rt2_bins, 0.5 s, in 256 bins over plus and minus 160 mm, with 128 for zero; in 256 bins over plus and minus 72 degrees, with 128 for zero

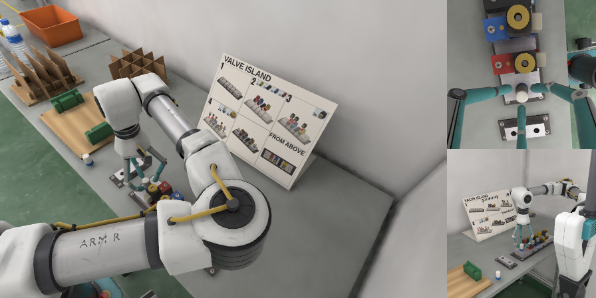R 394 -95 73, 0 0 -100, -78 63 0, 35, tips 0 -24 199, 21 11 200, -20 12 200. Base. Camera 215 -532 696, 51 42 -75, 65 -76 2

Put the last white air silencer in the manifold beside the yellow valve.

0 128 128 130 128 128 128 203 128 128 128 127 128 128 128 128 128 128 128 128
